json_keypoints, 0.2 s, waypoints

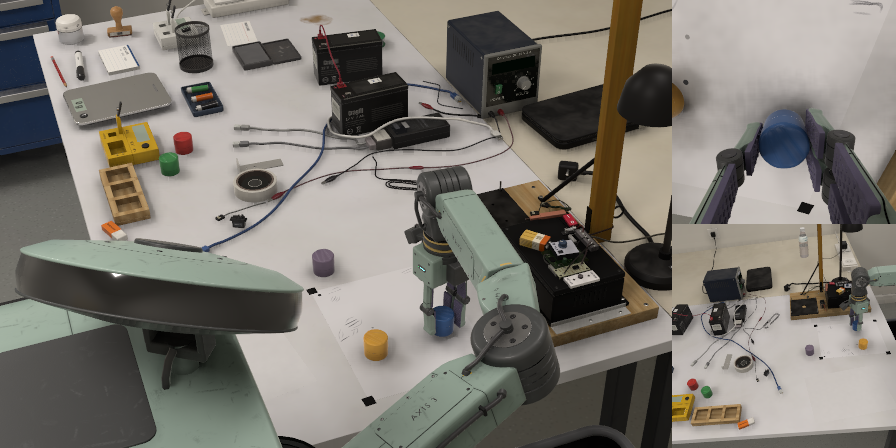R 629 448 35, 0 0 -100, 97 26 0, 37. Camera 69 -756 1174, 25 77 -58, 94 -33 -4
{"arm": {"points": [629.0, 448.3, 154.5, 601.4, 440.7, 34.5, 656.6, 455.4, 34.5]}}

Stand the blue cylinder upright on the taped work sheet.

{"arm": {"points": [629.0, 448.0, 146.5, 619.3, 445.4, 26.5, 638.6, 450.6, 26.5]}}
